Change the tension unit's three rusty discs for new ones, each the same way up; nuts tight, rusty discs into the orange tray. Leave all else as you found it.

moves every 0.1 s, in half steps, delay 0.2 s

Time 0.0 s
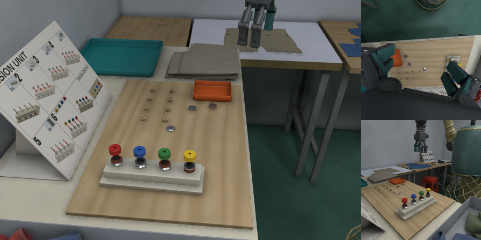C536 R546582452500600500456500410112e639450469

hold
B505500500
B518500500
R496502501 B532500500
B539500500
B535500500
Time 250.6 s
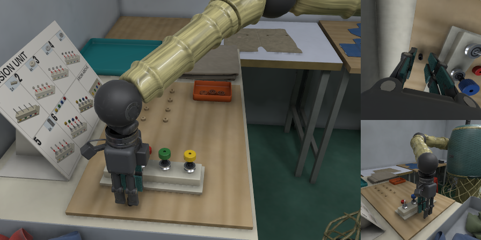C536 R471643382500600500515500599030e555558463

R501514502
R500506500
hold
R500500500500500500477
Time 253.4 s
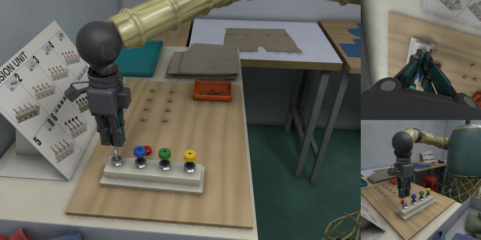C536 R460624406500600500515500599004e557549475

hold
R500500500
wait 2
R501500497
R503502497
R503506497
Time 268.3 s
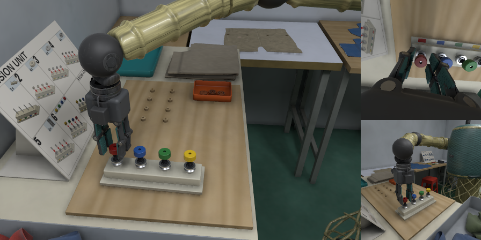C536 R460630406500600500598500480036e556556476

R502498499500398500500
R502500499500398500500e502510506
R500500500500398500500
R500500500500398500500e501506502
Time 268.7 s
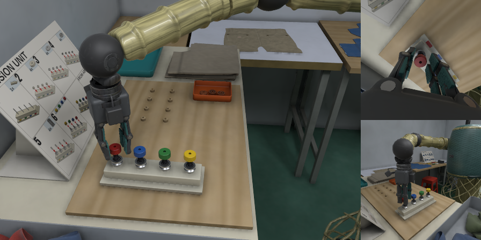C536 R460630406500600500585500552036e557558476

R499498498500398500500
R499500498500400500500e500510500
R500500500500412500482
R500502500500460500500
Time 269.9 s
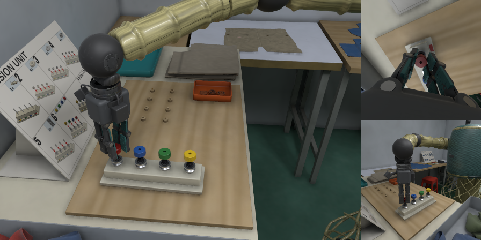C536 R460630406500600500575500567025e556558476

R502500499500604500500e500494500
R503500501500602500500
R501500502500602500500e500496500
R501500502500602500500
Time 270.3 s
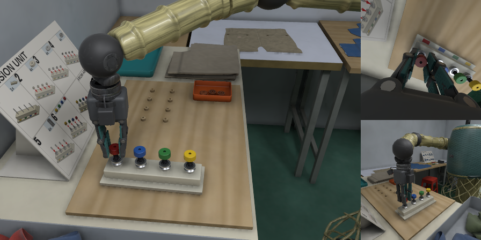C536 R460630406500600500600500496025e557557476

R501500502500602500500e499492498
R502500499500602500500
R501500502500602500500
R501500502500602500500
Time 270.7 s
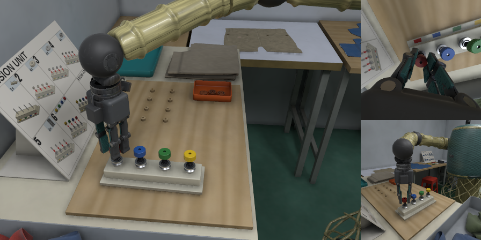C536 R460630406500600500570500428025e557555476

R501500502500602500500e498488494
R501500502500602500500
R503500501500602500500e499488496
R502500499500600500500
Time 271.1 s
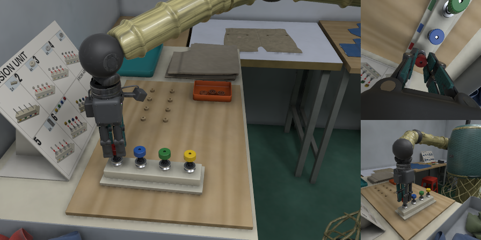C536 R460630406500600500501500400025e557552475

R502500499500600500500e500486494
R502500499500604500500
R502500499500606500500e501488496
R502500499500606500500
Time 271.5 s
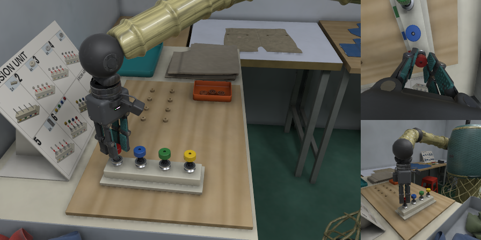C536 R460630406500600500432500427025e557548473

R503500501500606500500e500486494
R503500501500608500500
R501500502500600500500e502484493
R501500502500562500500
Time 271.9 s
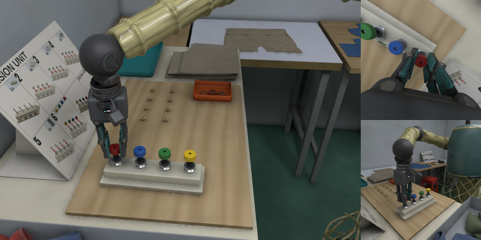C536 R460630406500600500400500498025e557545472

hold
hold
hold
R500500500500486500515
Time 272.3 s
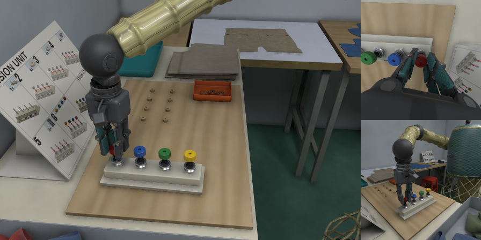C536 R460630406500600500406500535025e557543471

R502500499500466500511e497512505
R502500499500436500500e496542520
R500500500500412500500e497548522
R498500501500402500500
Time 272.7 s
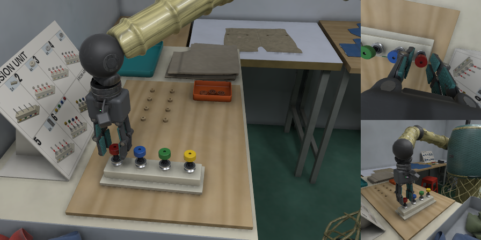C536 R460630406500600500402500518036e557544471

R499498498500400500500e499514503
R501500497500398500500
R500500500500398500500e499516504
R501500502500400500500
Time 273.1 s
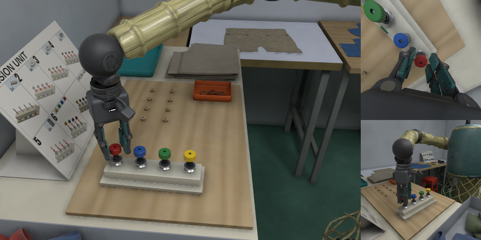C536 R460630406500600500415500447036e557551474

R500502500500398500500e498514501
R499500498500398500500
R501500497500400500500e498512501
R500498500501400502500
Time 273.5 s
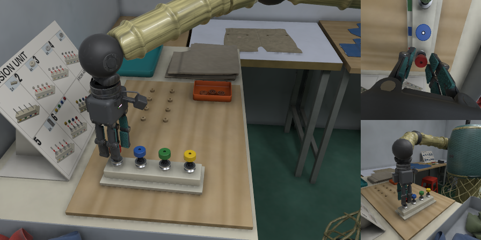C536 R460631406500600500475500403036e557554475

R501500502501400502500e500510506
R500500500500398500500
R500502500500398500500e498512501
R500500500500398500500
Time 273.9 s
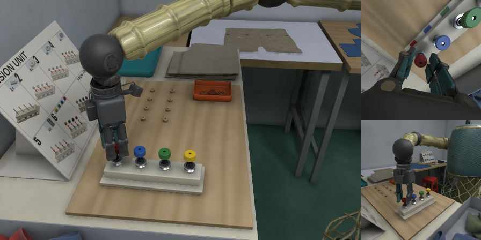C536 R460630406500600500548500412036e557555476

R502500499500400500500e502512506
R502498499500400500500
R502500499500398500500e501506504
R500498500500398500500
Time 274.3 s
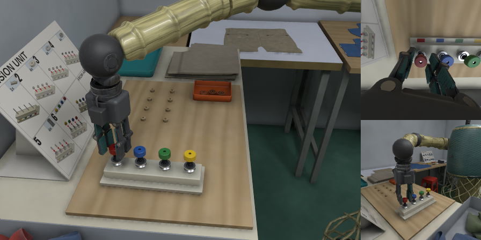C536 R460631406500600500595500470036e556557476

R500500500500398500500e500506500
R500500500501398502500e499510503
R502500499500400500500
R500498500500400500500e501508502
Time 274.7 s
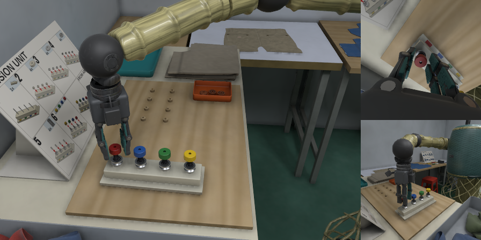C536 R460631406500600500590500544036e556558476

R500500500500398500500
R500502500500398500500e501508502
R499500498500398500482
R501502497500436500500
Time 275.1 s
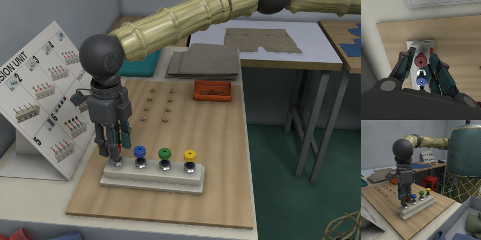C536 R460630406500600500534500594036e557560477

R502498499500490500500
R502500499500540500500e501502502
R502500499500578500500
R502500499500598500500e500498500
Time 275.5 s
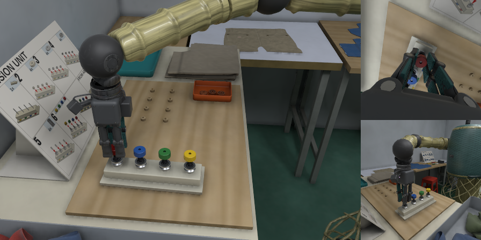C536 R460631406500600500504500600023e556560477

R502500499500604500500
R502498499500604500500e500496500
R502500499500602500500
R502500499500602500500e500498500
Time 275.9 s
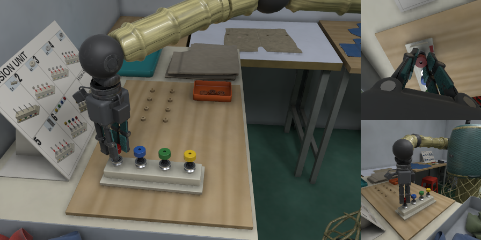C536 R460631406500600500568500573023e556559477

R502500499500602500500
R502500499500602500500e500494500
R502500499500602500500e500496500
R502500499500602500500
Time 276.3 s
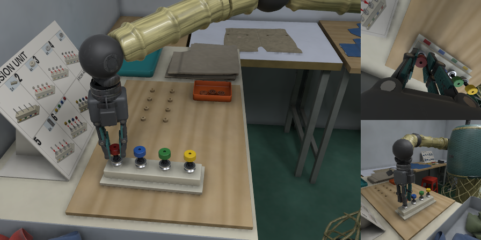C536 R460631406500600500600500506023e556558476

R502500499500602500500e499492498
R502500499500602500500e500496500
R502500499500602500500e500496500
R502500499500602500500
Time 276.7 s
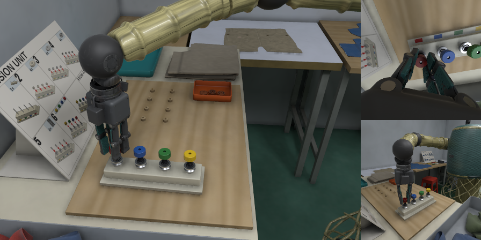C536 R460631406500600500577500436023e556557476

R502500499500602500500e499490496
R502500499500602500500
R502500499500604500500
R502500499500602500500
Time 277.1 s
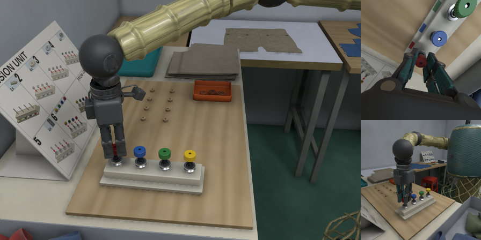C536 R460631406500600500511500401023e556555475

R502500499500602500500e501486497
R502500499500602500500
R502500499500602500500e498490494
R502500499500602500500
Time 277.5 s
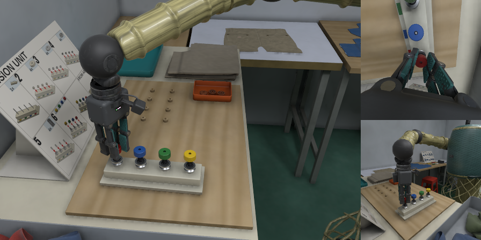C536 R460631406500600500439500421023e557551474

R502500499500604500500e501488496
R502500499500606500500
R502500499500606500500e501488496
R502500499500586500500
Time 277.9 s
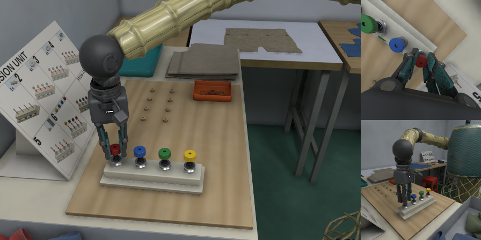C536 R460631406500600500401500486023e557549473

R502500499500544500500
hold
hold
R499500498500486500515
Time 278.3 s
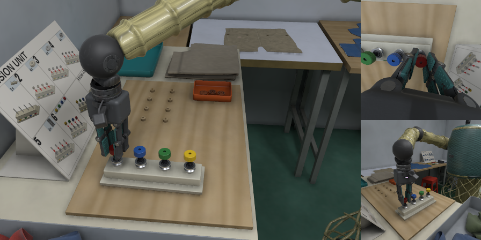C536 R460631406500600500406500535023e557546472

R499500498500466500513
R500500500500434500500e497514505
R501500502500408500500
R501500502500396500500e498516507
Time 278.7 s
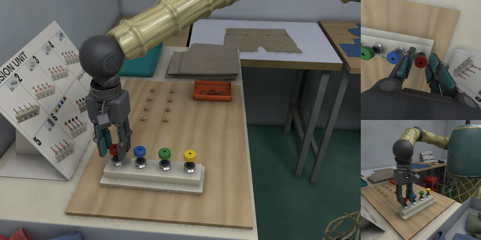C536 R460631406500600500402500518036e557546472

R500498500500396500500
R499498498500394500500e496516501
R499498498500394500500
R500500500500394500500e499514504
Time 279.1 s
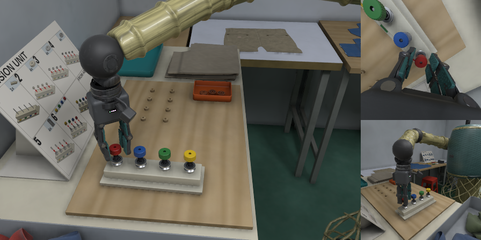C536 R460631406500600500416500445036e557549474

R501500502500396500500
R500500500500396500500e499516504
R500498500500394500500
R500502500500394500500e501512504
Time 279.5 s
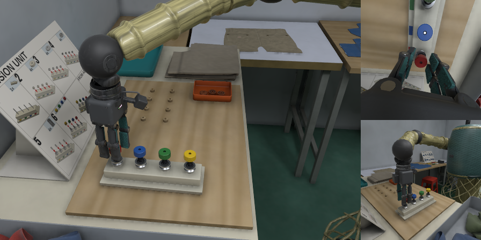C536 R460631406500600500480500402036e557552474

R500500500500394500500
R502500499500394500500e499512503
R500498500501394502500
R500502500501396502500e499512504
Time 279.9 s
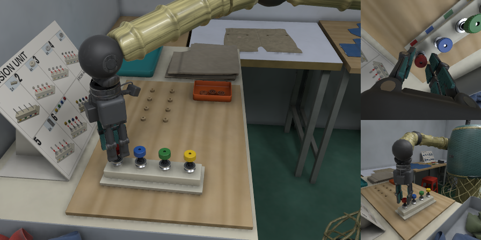C536 R460631406500600500557500417036e556555475

R500500500500394500500
R502500499500394500500e499508503
R502500499500396500500e499512503
R502500499500398500500
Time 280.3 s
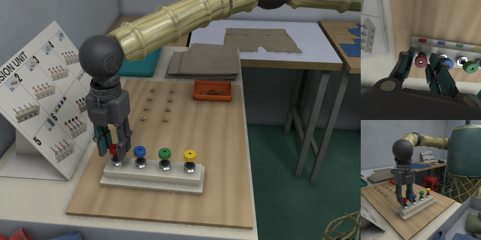C536 R460631406500600500598500482036e556557476

R500500500500400500500e501508502
R500498500500398500500
R500500500500398500500e501510502
R500500500500400500500
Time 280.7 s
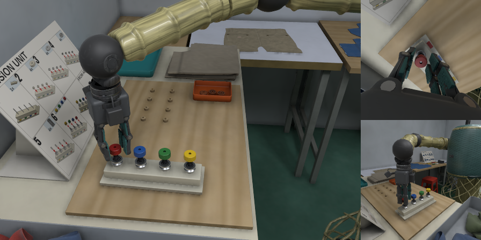C536 R460631406500600500583500555036e556558476

R500500500500402500500e501510502
R499498498500400500500
R500500500500400500500e500504500
R500500500500426500500
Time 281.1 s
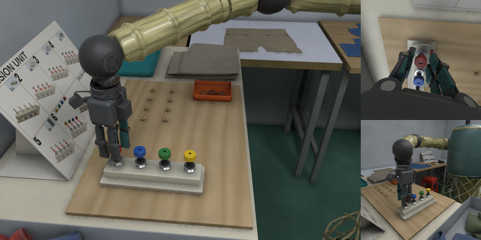C536 R460631406500600500523500597036e556560476

R500500500500466500500
hold
R502500499500500500482
hold
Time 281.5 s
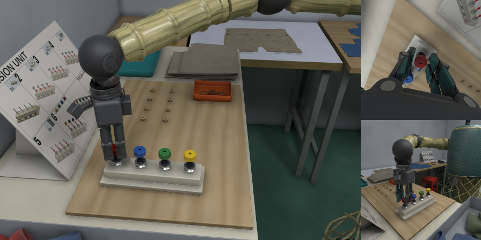C536 R460631406500600500480500598036e556560476

hold
hold
hold
hold
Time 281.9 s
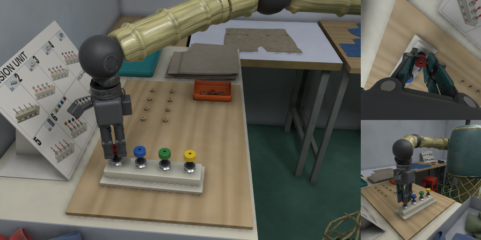C536 R460631406500600500480500598025e556560476

R500500500500542500504e500500500
R500500500500586500500e500500500
R500500500500604500500
R500500500500604500500e503496503
R500500500500604500500
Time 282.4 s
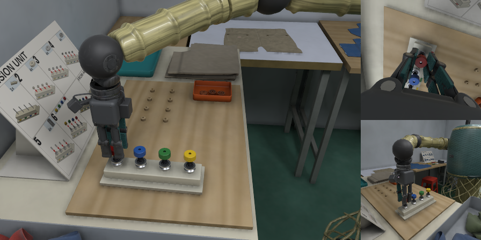C536 R460631406500600500521500598025e556560476

R500500500500604500500e500496500
R500500500501604502500
R500500500500604500500e500494500
R500500500500604500500
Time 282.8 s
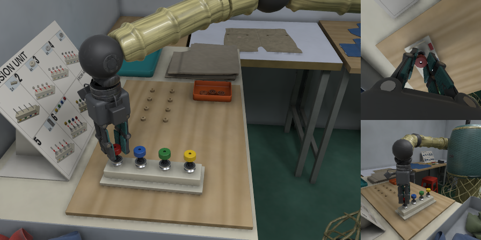C536 R460631406500600500584500555025e556559476

R500500500500604500500e499494498
R501500497500604500500
R501500497500604500500e499496498
R501500497500604500500
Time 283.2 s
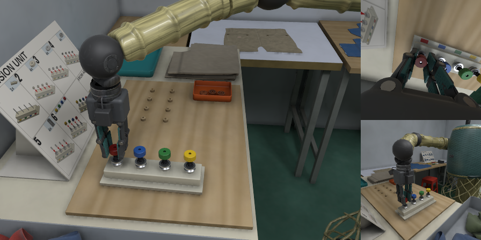C536 R460631406500600500598500480025e556557476

R500500500500604500500e499492496
R500500500500604500500e499494496
R502500499500606500500
R502500499500606500500e499492498
